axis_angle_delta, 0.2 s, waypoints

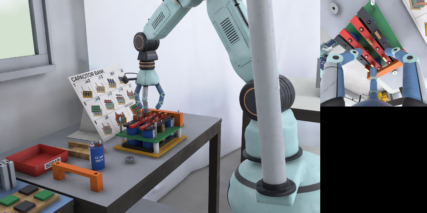R 446 -119 152, 0 1 -100, 35 -94 -1, 61, tips 0 -39 147, 33 19 146, -33 19 147. Base. Camera -218 948 493, 48 -84 -26, -87 -49 -2

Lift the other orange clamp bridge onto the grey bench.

position: -0.4 -9.4 0.0; rotation: -0.03 0.01 -1.00 20.7; gripper: 6.1; thumb: 0.0 0.0 0.0; index: 0.0 0.0 0.0; middle: 0.0 0.1 0.0
base: 0.0 0.0 0.0
